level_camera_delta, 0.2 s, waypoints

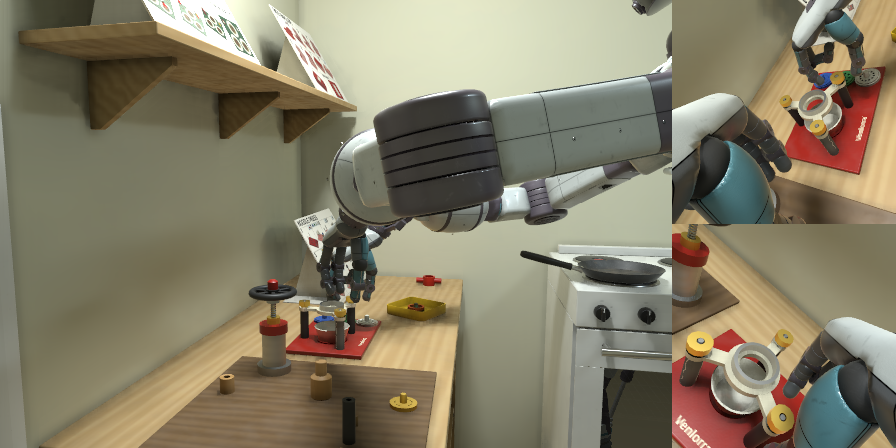R 37 343 1371, 0 100 -2, -100 0 -2, 34, tips 21 21 153, 21 95 155, 8 54 93. L 18 268 1113, 0 100 0, 52 0 -85, 49, tips 21 -23 153, 30 -93 155, 6 -93 154. Base. Camera 457, 0 12 99, 100 1 0

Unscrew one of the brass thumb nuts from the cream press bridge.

R500501500501523500501t500500500i500500500m500500500 L500500500500500500501t500500500i500501500m500501500 B500500500
